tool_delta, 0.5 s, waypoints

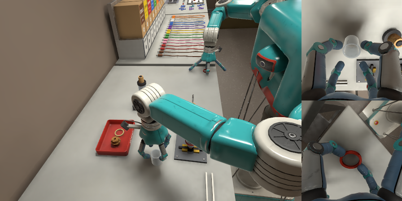R 272 565 929, 0 100 0, -20 0 -98, 34, tips 0 -23 111, 96 0 108, 0 24 111, -96 0 108. L -34 501 359, 0 100 0, -53 0 85, 47, tips 0 31 123, 30 0 123, 0 -30 123, -32 0 124. Base. Camera 564, -6 63 78, 99 10 0

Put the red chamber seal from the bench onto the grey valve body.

R499500486500500500485t500502498i490500508m500495497r510500508 L500500500499500500501t500499500i500500500m500501500r500500500 B500500499
